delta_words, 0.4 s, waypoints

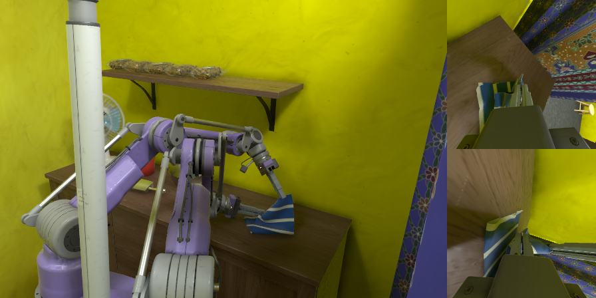R 156 666 1136, 95 29 13, 26 -95 18, 3. L 226 580 1118, 48 77 -43, 16 -55 -82, 3. Camera 1508, 1 34 94, 100 -2 0

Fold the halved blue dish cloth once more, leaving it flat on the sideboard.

R left 9 up 2 near 9 tipaway 4 ccw 7 tipleft 3 open 2 L left 3 down 10 away 11 open 1
